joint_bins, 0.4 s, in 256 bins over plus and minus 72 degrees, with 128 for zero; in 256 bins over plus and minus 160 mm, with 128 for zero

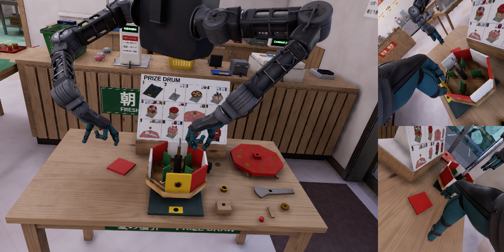R joints 61 20 -89 79 102 -66 -85, 424 23 957, 4 2 -100, -69 72 -1, 96, tips 15 -12 123, 24 106 124, 6 106 125, -10 40 66. L joints 45 110 -85 128 125 -30 -76, 282 388 1042, 0 0 -100, -48 88 0, 16, tips 15 -31 124, 24 -62 125, 6 -62 125, -10 -40 66. Torso joints 527. Base. Camera 928 774 1516, -73 -50 -47, -60 79 10

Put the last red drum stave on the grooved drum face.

101 123 152 132 99 126 138 255 128 128 128 128 128 128 128 128 128 128 128 128 128 128 128 128 128 128 128 42 128 128 128 128 128 128 128 128 128 128 128 128 128 128 128 128
